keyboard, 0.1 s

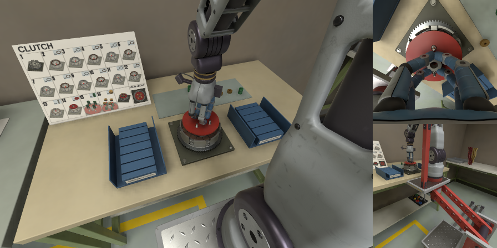R 50 400 382, 0 100 0, 45 0 89, 0, tips 20 -5 146, 18 5 146, -18 10 146, -18 -14 146. Base. Head -19 49. Camera 1374, 0 76 65, 100 0 0

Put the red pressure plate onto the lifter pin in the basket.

> f5
